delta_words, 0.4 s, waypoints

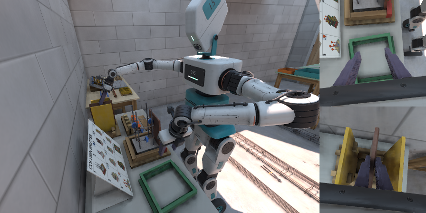R -494 474 1074, -46 87 -19, -40 -1 92, 13. L 20 479 520, -20 91 37, 88 0 47, 60. Base. Camera 1439, -1 44 90, 100 3 0

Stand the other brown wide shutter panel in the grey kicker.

R right 1 up 11 close 13 L right 0 close 1 B500500500
